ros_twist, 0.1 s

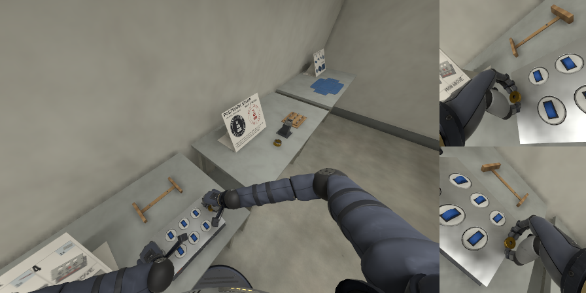R 423 27 67, 0 0 -100, 58 81 0, 26, tips 16 28 123, 23 69 125, 6 69 124, -10 40 64, -22 39 58. L 241 234 67, 0 0 -100, -59 -81 0, 27, tips 16 -27 123, 23 -69 125, 6 -69 124, -10 -41 64, -21 -39 58. Base. Camera 131 -3 799, 70 -3 -71, -4 -100 0

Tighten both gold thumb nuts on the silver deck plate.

right_twist: {linear: {x: 0.000, y: 0.000, z: 0.000}, angular: {x: 0.02, y: 0.00, z: -0.55}}
right_gripper: {position: 0.029}
right_thumb: {thumb_x: -0.003, thumb_y: -0.009, thumb_z: 0.003}
right_index: {index_x: 0.003, index_y: 0.015, index_z: -0.002}
right_middle: {middle_x: -0.001, middle_y: -0.012, middle_z: 0.000}
right_ring: {ring_x: 0.000, ring_y: 0.000, ring_z: 0.000}
right_little: {little_x: 0.000, little_y: 0.000, little_z: 0.000}
left_twist: {linear: {x: 0.000, y: 0.000, z: 0.000}, angular: {x: 0.00, y: 0.01, z: -0.56}}
left_gripper: {position: 0.030}
left_thumb: {thumb_x: 0.001, thumb_y: 0.015, thumb_z: 0.003}
left_index: {index_x: -0.003, index_y: 0.011, index_z: 0.002}
left_middle: {middle_x: 0.000, middle_y: 0.012, middle_z: -0.001}
left_ring: {ring_x: 0.000, ring_y: 0.000, ring_z: 0.000}
left_little: {little_x: 0.000, little_y: 0.000, little_z: 0.000}
cmd_vel: {linear: {x: 0.000, y: 0.000}, angular: {z: 0.00}}
